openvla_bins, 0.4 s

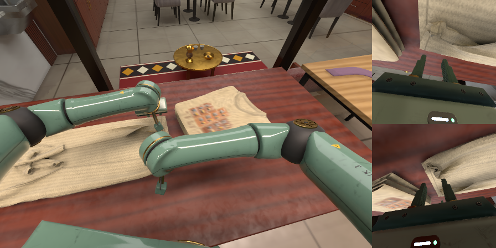R -67 100 529, -8 18 98, -98 15 -11, 37. L -135 -45 660, -9 17 98, -98 15 -12, 39. Base. Head 8 52. Camera 555, 0 -62 -79

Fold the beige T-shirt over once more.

118 142 142 127 124 126 87 131 135 138 126 128 125 90 128 128 128 128 128
